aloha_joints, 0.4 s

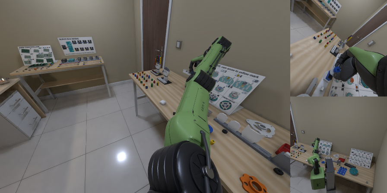R joints 120 85 32 -94 -60, 125 -840 242, -2 -14 -99, 82 -57 7, 18, tips 15 29 124, 24 62 126, 6 62 126, -10 41 65. Torso joints 530. Base. Head -60 35. Camera 94 -77 502, 41 -71 -57, -87 -50 0
[2.091, 1.489, 0.556, -1.645, -1.048, 0.19, 0.015, 0.029, 0.124, 0.024, 0.062, 0.126, 0.006, 0.062, 0.126, -0.010, 0.041, 0.065, 0.530, 0.000, 0.000, 0.000, -1.047, 0.612]

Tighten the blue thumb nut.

[1.974, 1.499, 0.572, -1.623, -0.707, 0.02, 0.016, 0.044, 0.120, 0.023, 0.054, 0.123, 0.006, 0.056, 0.122, -0.010, 0.041, 0.060, 0.530, 0.000, 0.000, 0.000, -1.047, 0.613]
